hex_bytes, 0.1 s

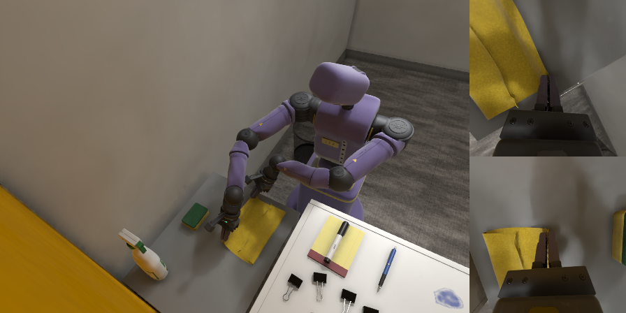R -123 930 445, -27 89 -38, -82 -1 57, 2. L -12 929 617, -53 83 -18, -37 -3 93, 2. Camera 970, -7 75 66, 100 9 0

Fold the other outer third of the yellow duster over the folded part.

80A7F77F47F88067FEFFF8037F97EC80B8087EBFFF
